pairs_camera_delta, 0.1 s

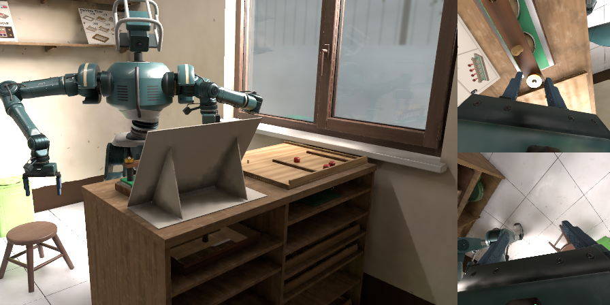R -758 164 1581, -2 97 25, -99 2 -14, 110. L -80 -35 1513, -1 97 25, -9 -25 96, 45. Base. Camera 1244, 2 -97 -25

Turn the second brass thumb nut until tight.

L: position x=+0 y=+0 z=+0 rotation rx=+0.3 ry=-15.0 rz=-3.8
